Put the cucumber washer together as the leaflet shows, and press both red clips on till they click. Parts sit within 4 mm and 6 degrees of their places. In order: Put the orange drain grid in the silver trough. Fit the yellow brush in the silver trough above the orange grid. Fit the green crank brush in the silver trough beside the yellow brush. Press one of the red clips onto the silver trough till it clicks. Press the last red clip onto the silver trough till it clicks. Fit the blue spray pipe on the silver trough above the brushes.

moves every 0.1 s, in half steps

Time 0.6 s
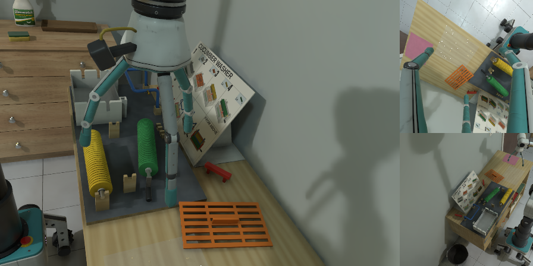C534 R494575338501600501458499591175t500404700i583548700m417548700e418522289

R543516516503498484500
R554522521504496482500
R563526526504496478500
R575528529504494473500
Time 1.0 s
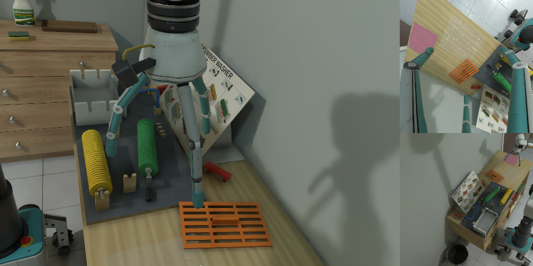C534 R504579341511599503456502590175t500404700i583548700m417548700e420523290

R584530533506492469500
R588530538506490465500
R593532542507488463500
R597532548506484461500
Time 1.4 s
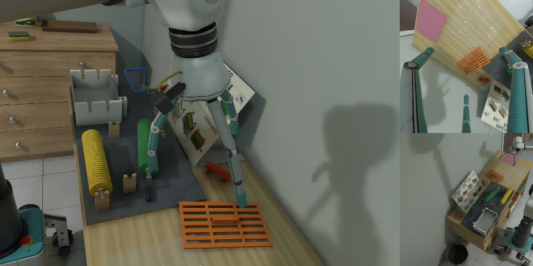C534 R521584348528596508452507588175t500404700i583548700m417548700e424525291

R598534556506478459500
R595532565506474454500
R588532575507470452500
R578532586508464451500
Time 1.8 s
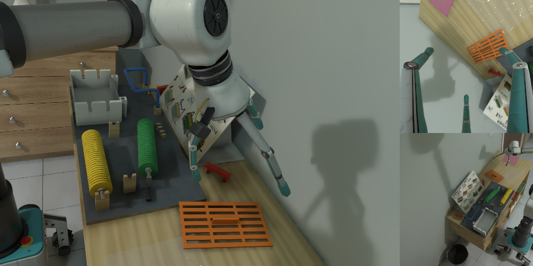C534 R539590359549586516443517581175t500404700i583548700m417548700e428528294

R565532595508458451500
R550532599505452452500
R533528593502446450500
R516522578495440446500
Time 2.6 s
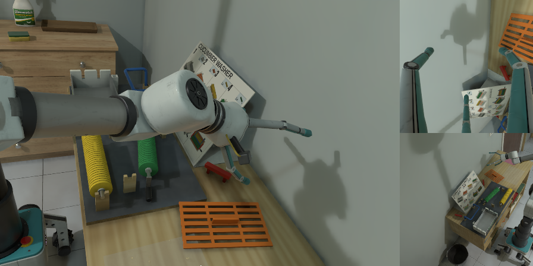C534 R552593383568551553429564529175t500404700i583548700m417548700e429532294

R469430509462422426500e479478488
R458420528464416427500e490484493
R446424543463412429500
R436438551462410431500
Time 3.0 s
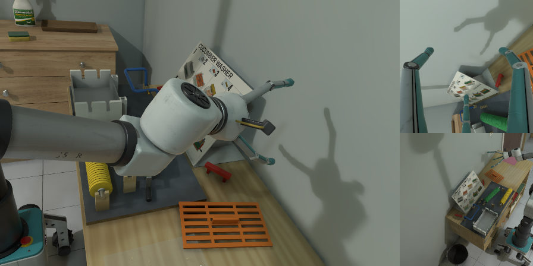C534 R545580388556537574461591484175t500404700i583548700m417548700e426529292

R425460546462408435500
R416484531460408441500
R414510508456410448500
R416532486455414456500
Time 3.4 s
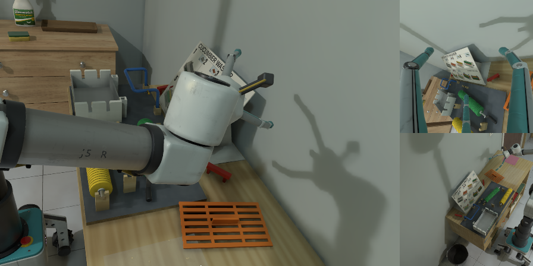C534 R530577394527542587513588454175t500404700i583548700m417548700e429531294

R418550463452418466500
R426560442449424476500
R434564429447434486500
R448564424445448498500
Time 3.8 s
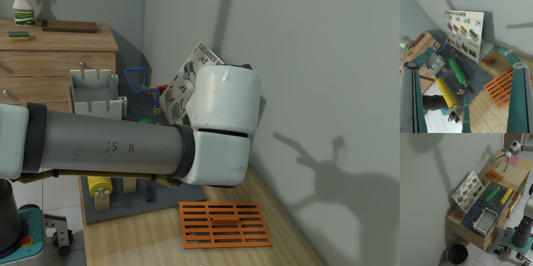C534 R515589385498564577550567446175t500404700i583548700m417548700e432533296

R465560430443468508500
R484552441442490514500
R502544454444508515500
R515536460447522514500
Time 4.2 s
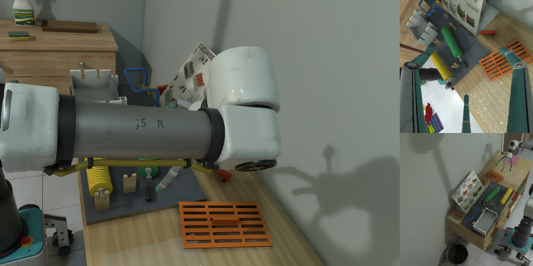C534 R510600372486584552553551432175t500404700i583548700m417548700e438535300

R521528466449530509500
R526520468454532504500
R527514471458532500500
R528508474461532497500
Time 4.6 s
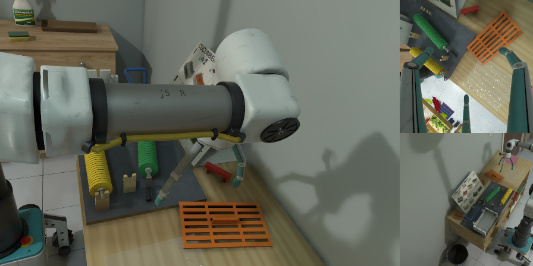C534 R515606364489595529537531413175t500404700i583548700m417548700e442536304

R528504474466530497500
R526498477471526495500
R523496480476522495500
R519496484481520493500
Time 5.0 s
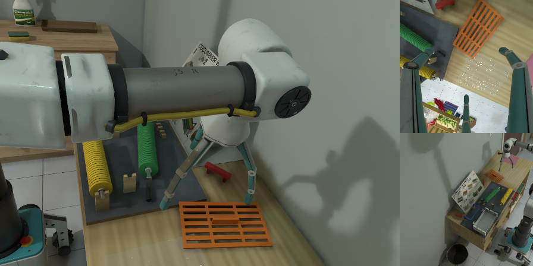C534 R520607358494599513523514404175t500404700i583548700m417548700e446536307

R515494487485516495500
R508496493491510496500
R504496497
R498496499496502498500
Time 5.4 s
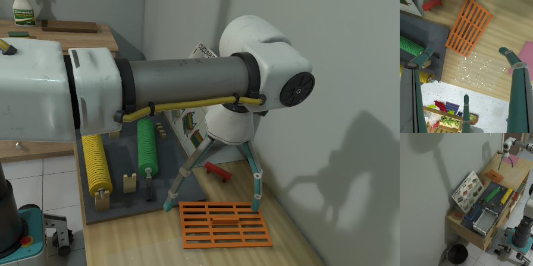C534 R523607356497600507516507402175t500404700i583548700m417548700e447536308

hold
hold
R497498501500500500500
hold
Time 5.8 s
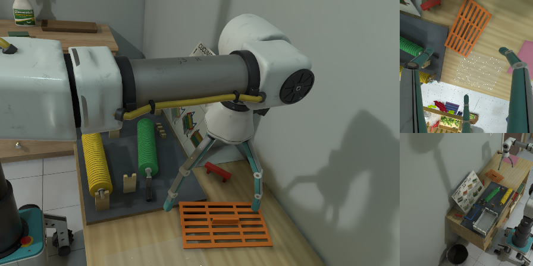C534 R523607356498600506515506401175t500404700i583548700m417548700e447536308

Re502506501
R496504503e500516500
R496518503e501536503
R497538501e501552503
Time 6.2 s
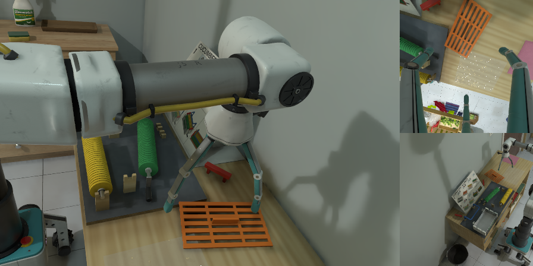C534 R523608356498600506515506401175t500404700i583548700m417548700e447538308

R497556501e501566503
R497562501e501570503
R497556501e501566503
R497544501e502556501
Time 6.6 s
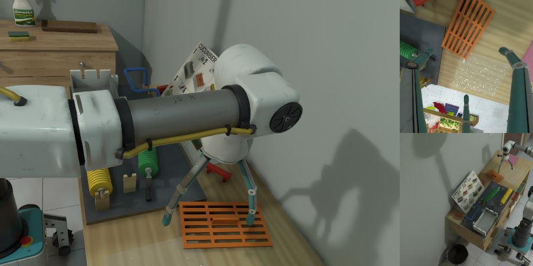C534 R523618356498600506515506401175t500404700i583548700m417548700e447549308

R496544500e502556501
R495544502e502558501
R497544501e502558501
R496534503e502556501
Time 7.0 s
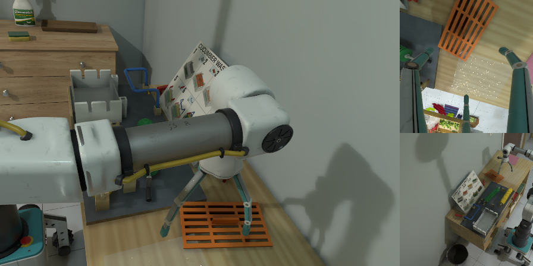C534 R523627356498600506515506401175t500404700i583548700m417548700e447559308

R497520501e502544501
hold
R497498501
hold
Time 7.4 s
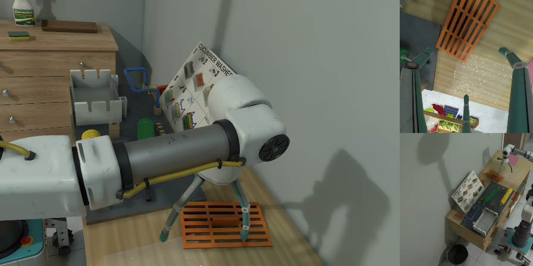C534 R523629356498600506515506401175t500404700i583548700m417548700e447564308

hold
hold
R513502515t500502500i499499500m501499500
R528506529t500507500i494496500m506497500
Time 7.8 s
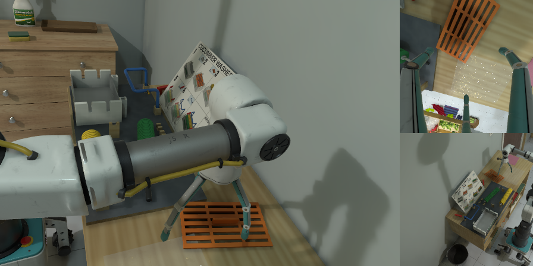C534 R524630357498600506515506401175t500405700i582547700m418547700e447564308

R550516553t500512500i490494500m510494500
R566522567t500511500i490495500m510494500
R571526574t500511500i490495500m510494500
R569524573t500511500i490495500m510495500
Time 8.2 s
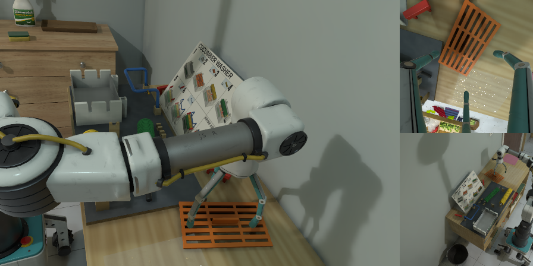C534 R535634367497600506515507401146t500421700i569540700m431540700e457569320

R557518561t500511500i491494500m510495500
R545512546t500511500i491494500m510495500
R525506525t500511500i490494500m509494500
Rt500511500i490495500m509494500
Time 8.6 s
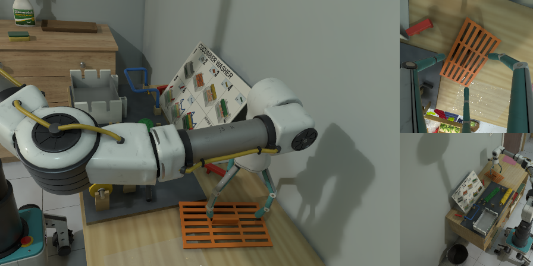C534 R543636375497600506515506401117t500435700i557532700m444533700e464571331

Rt500511500i490495500m510494500
Rt500511500i490494500m510494500
Rt500511500i490494500m510494500
Rt500512500i490494500m510494500
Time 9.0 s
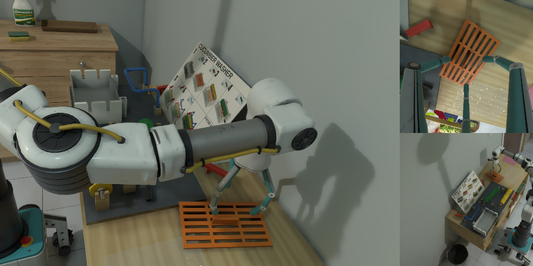C534 R543636375498600506515506401088t500450700i544525700m456525700e464571331

Rt500512500i490494500m510494500
Rt500512500i490494500m510494500
R495494502t500512500i490494500m511494500
Rt500512500i489494500m511494500
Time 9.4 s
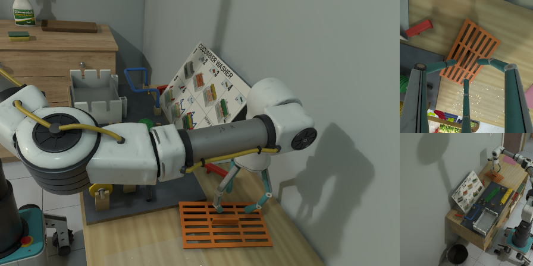C534 R543636375498600506515506401058t500466700i532518700m469518700e464571331

R495494502t500506500i490494500m510494500
Rt500506500i495497500m505497500
Rt500503499i497498499m503499499
Rt500512497i488493496m512493496
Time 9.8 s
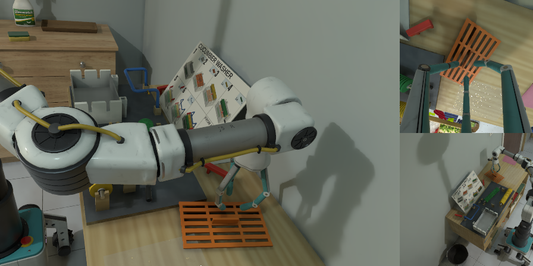C534 R543636375498600506515506401042t500473700i524514700m476514700e464571331

Rt500501500i498499500m501499500
R497504501i501501501
R497522501
R497544501
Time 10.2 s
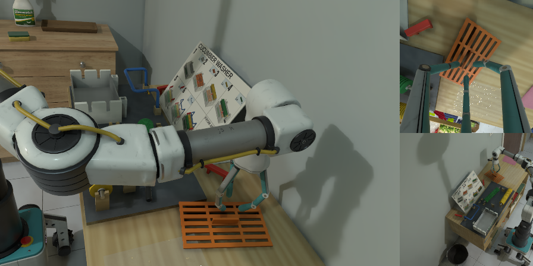C534 R543637375498600506515506401038t500474700i522513699m478512699e464572331

R496562500
R496566500
R497558501
R496546503
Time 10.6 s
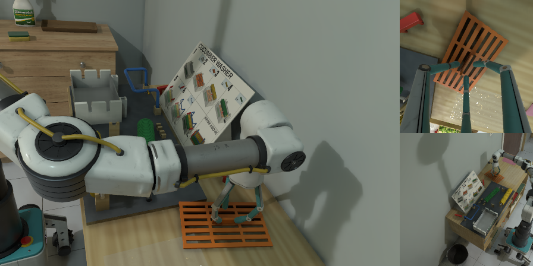C534 R543649375497600506515506401039t500474700i522513699m477513700e463575332

R497538505499500497500
R496532505
hold
hold
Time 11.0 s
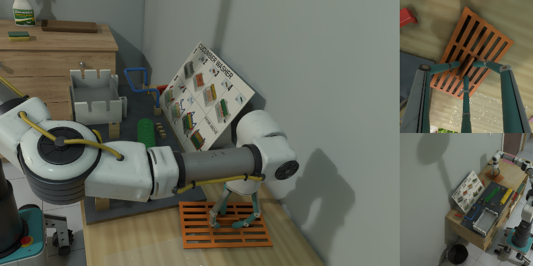C534 R543655375498600505515506401039t500474700i522513699m477513700e463578333

hold
Rt500505500i496498500m504498500
Ri496497500m505498500
Rt500505500i496497500m505498500
Rt500505500i496497500m504498500
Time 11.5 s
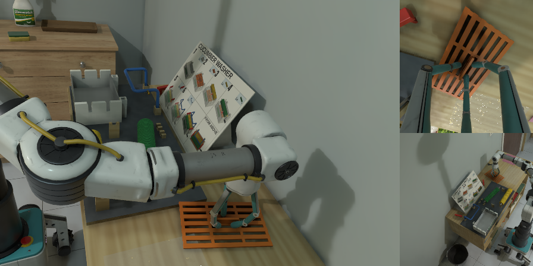C534 R543655375498600505515506401029t500479700i519511699m482511700e463578332

Rt500505500i496498500m504497500
Rt500505500i496498500m504497500
Rt500505500i496498500m504497500
Rt500505500i496498500m504498500
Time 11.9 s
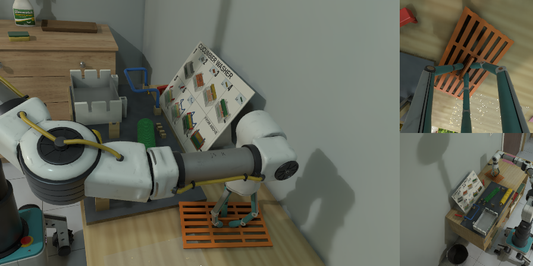C534 R543655375498600505515506401018t500485700i514508699m486508700e463578332

Rt500505500i496498500m505498500
Rt500505500i496498500m505497500
Rt500505500i496497500m505497500
Rt500500499i496497500m500499500
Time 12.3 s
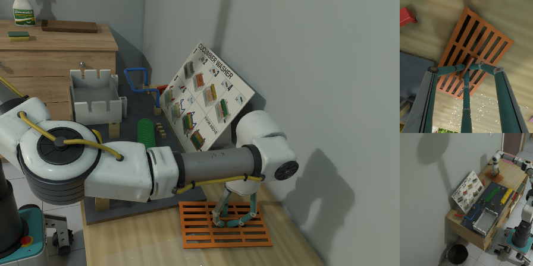C534 R543655375498600505515506401009t500490700i510506700m491506700e463578332

Rt500500499i495497499
Ri495496499
Rt500501500i499499499m502499499
Rt500507498i493495497m509494497
Rt500513495i486490493m516490493
Rt500518493i480487491m520488491
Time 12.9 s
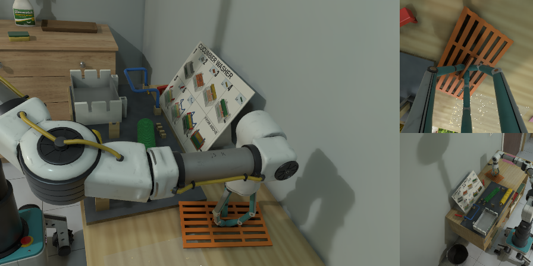C534 R543655375498600505515506401003t500490699i505504699m495504699e463578332

Rt500516494i482488491m518488491
Rt500516494i482488491m518488491
hold
hold
R497470501500502500500
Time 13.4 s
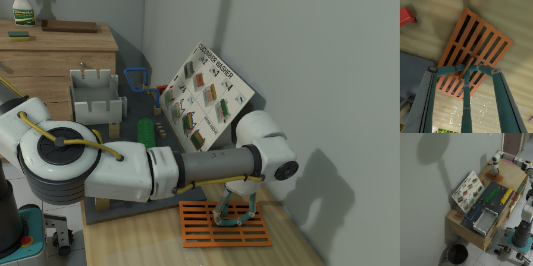C534 R543655375498600505515506401001t500490699i504504699m495504698e463578332

R497442501500506500500
R497406501500516500500
R493384505497526501500
R475378519497536501500
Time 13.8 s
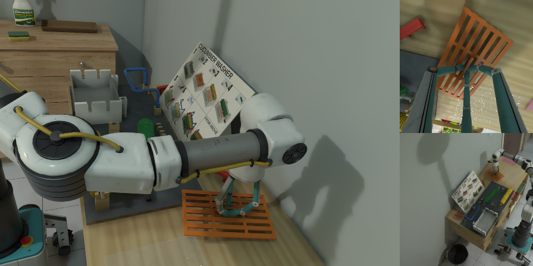C534 R543642375499600505508505400001t500491699i504504699m495504698e464573331

R453390537496540503500
R426424558497540501500
R407460573497538501500
R396486583497536501500
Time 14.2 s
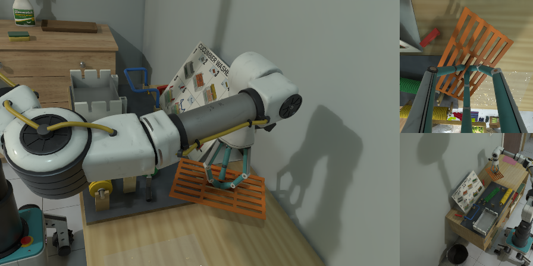C534 R533628383500600504484504401001t500491699i504504699m495504698e462570328

R390496587498536504500
R389496589498534504500
R389494589499534502500
R391494588499534502500
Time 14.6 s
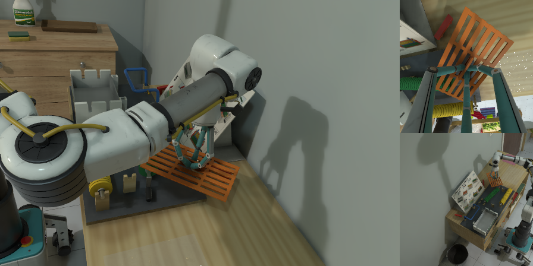C534 R514628398500600502464502407001t500491699i504504698m495504698e461573327

R392496586499534502500
R392498586499536502500
R392496586499536502500i483487491m517488491e517510530
R393492589499534502500e524496538
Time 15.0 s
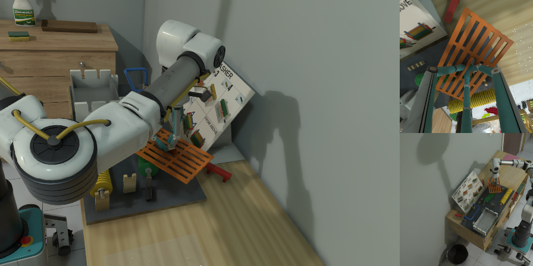C534 R498628411500600502448502414001t500491699i504504698m495504698e463576331

R393490589497534501500e529488545
R392494590497534501500e532486553
R392496592497534501500e534486563
R390498591499534502500e535480570
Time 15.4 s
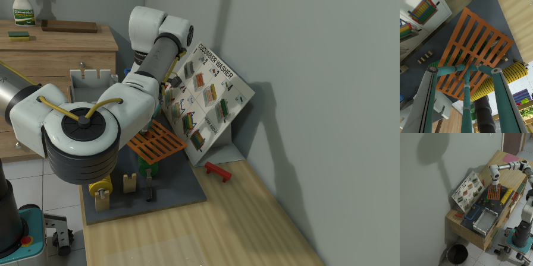C534 R478627428500600500430500428001t500490699i504504698m496504698e469574342

R389498589500536500500e534484578
R389496589500536500500e534478587
R393496589500534500500e529482601
R396494588500534500500e528472604
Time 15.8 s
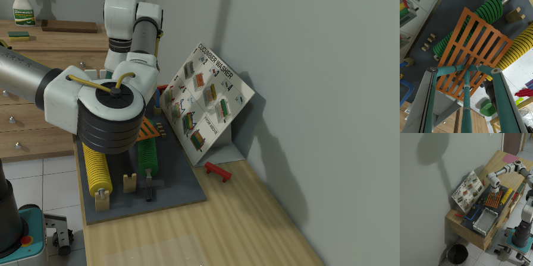C534 R460627443501600500417501444001t500490699i504504698m496504698e475570358

R400496583500532500500e521480605
R416496569500526500500e512488590
R436498551499520502500e507488570
R462498528499512502500e503490535
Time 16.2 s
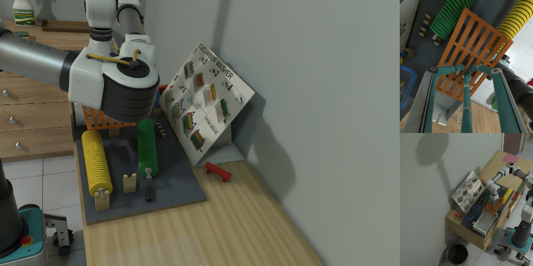C534 R445627455501600499409500458001t500490699i504504698m496504698e478567375

R481498511500506500500
hold
hold
R497498501
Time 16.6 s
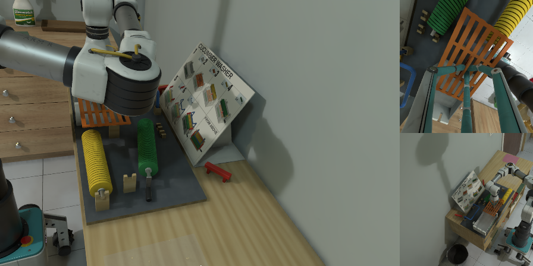C534 R443627456501600499408500461001t500490699i504504698m496504698e478566377

hold
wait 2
R498498504
hold
hold
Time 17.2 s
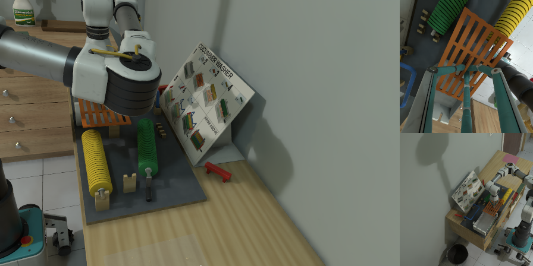C534 R443627457501600499408500461001t500490699i504504698m496504698e478566378

R497498501
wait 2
B500504500
B500514500
B500529500
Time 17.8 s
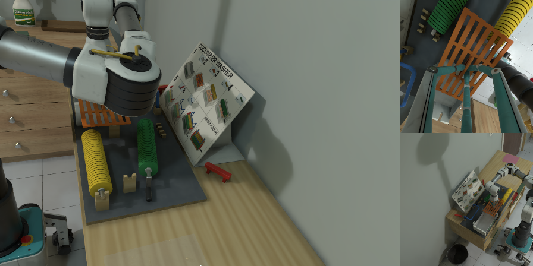C534 R442627458501600499408500461001t500490699i504504698m496504698e477567380

B500543500
B500554500
B500559500
B500559500
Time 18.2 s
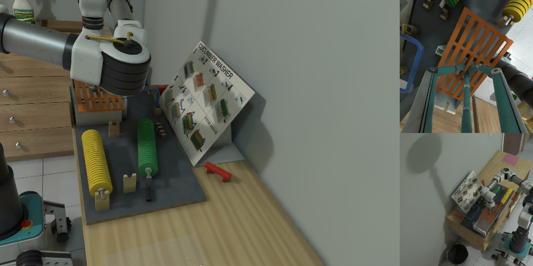C534 R433627479501600499408500461001t500490699i504504698m496504698e468566402

B500554500
B500545500
B500533500
B500519500
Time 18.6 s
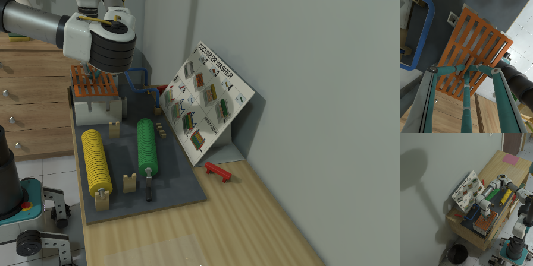C534 R424627498501600498408500461001t500490699i504504698m496504698e460566417

hold
hold
hold
hold
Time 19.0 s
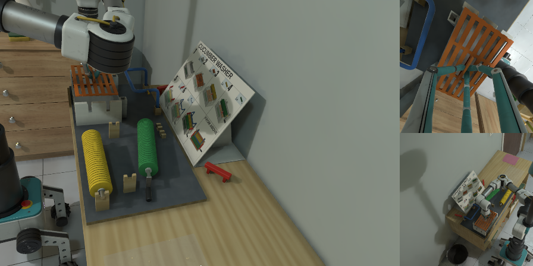C534 R424627497501600499408500461001t500490699i504504698m496504698e459567417

hold
hold
hold
hold
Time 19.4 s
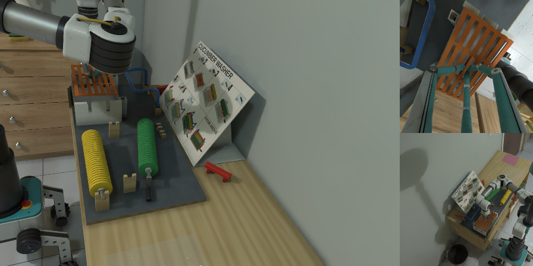C534 R424627498501600499408500461001t500490699i504504698m496504698e459567419

R497498501
hold
hold
hold
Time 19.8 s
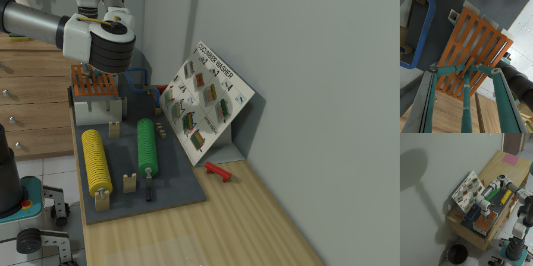C534 R424627498501600499408500461001t500490699i504504698m496504698e459567419

R501512498
R504528497499500497500
R504540495
R504546497
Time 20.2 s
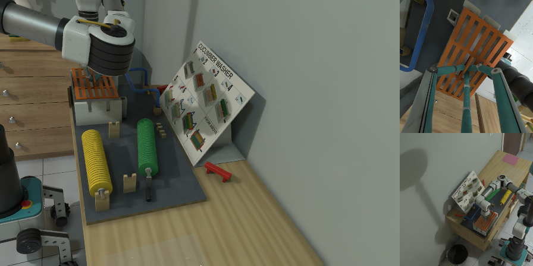C534 R425631497502600499408501461001t500490699i504504698m496504698e459568418

R501556498
R497564501
R495570502
R496566503
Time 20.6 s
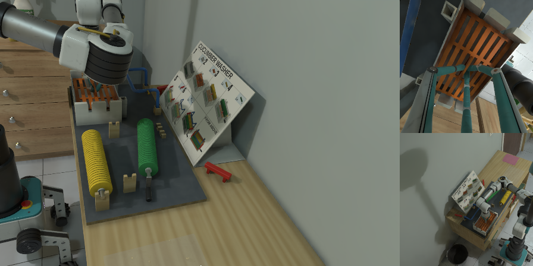C534 R425642497502600498408501461001t500490699i504504698m496504698e458574417

R496554503
R497540501
R496522500
hold
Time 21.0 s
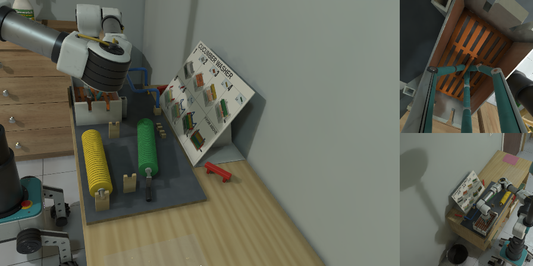C534 R425650497502600498408501461001t500490699i504504698m496504698e457578416

hold
R497500501
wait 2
Rt500508497i491494496m509494496
R497498501t500499500i500500501m500500501
R499494502i501500500m499500500
R499492502t500499500i501501500m499501500
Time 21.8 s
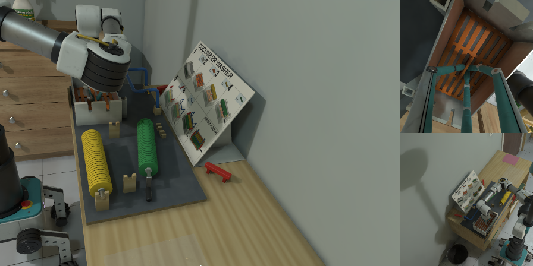C534 R425650497502600499408501461004t500488699i505505699m494505699e457578416

R498488504t500499500i502501499m498501499
R496482503t500498499i502501499m498501499
R494464504t500491500i510505500m490504500
R494442504t500487500i514506501m487506501
